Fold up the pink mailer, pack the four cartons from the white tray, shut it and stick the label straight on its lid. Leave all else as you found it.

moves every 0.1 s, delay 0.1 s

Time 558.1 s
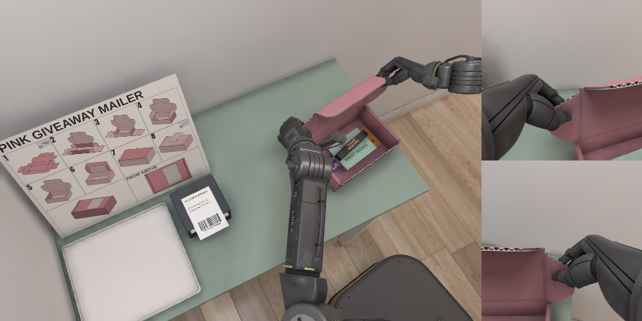C566 R591698397440579491474491596000t514535605i518545605m503544606r490543602l477540592e699663368 L540698363542578546566508426000t514466604i517456605m504457605r489458602l477459592e534675250

Rt502531483m500488493e493537481
Re491538479
Re488538477
R503500495497506502500m503491496e489533478 L502499497500495499500
R505500490494513503500 L505499494500488497500
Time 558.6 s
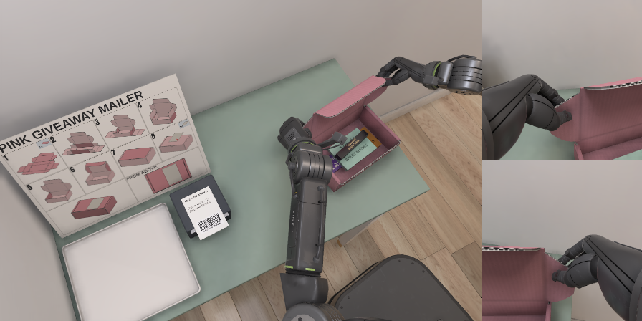C566 R591698397440579491474491596000t513535605i518545605m501543606r490542602l477540592e697679360 L540698363542578546567508426000t514466604i517456605m504457605r489458602l477459592e534675250

R506501486492518505500e494516488 L507499492500483496500
R506501485491520505500t502531483m502490494e494513490 L508499491500480495500
R504501486491520506500e492513490 L508500492500480495500
R503501488493519507500 L509500493500480494500
R501502489494517507500 L509500493500480494500
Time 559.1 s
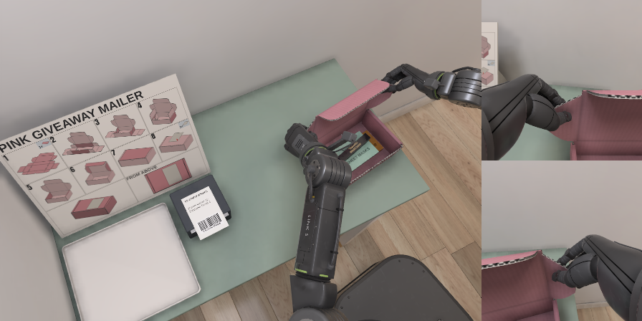C566 R593698392434575498498501600000t513535605i518545605m501544606r490543602l477540592e694687353 L542698360534576555582504443000t513466604i517457605m504457605r489457603l477459592e537681248

R501502490495517508500 L509501494500480494500t503473486r501507497
R500502489495517508500 L509501494501481494500
R500502489495517508500 L509501495503482493500
R499502488495516508500 L510502496504483493500
R496500487495515509500e466534451 L510502497505483492500
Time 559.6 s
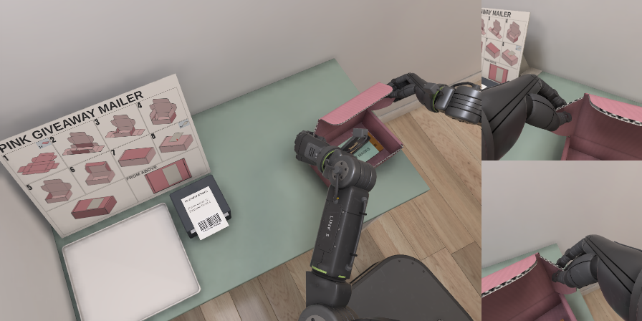C566 R594699389427568511523510597000t513534605i518544605m501544605r490543602l477540592e690694347 L545698358523573564595497469000t512467604i517458604m504457605r489457602l477459592e543688250

R497503489494516510500e458538436 L510502497505483492500
R497504490493517512500e461531440 L511502497506484492500
R496505491494518513500i499486493m504487494r500496498l500499499 L513501499506485493500e545530511
R494505491494518515500 L513500500506485493500e588547518
R493505492494518516500e477508468 L511504499507483491500e597544518
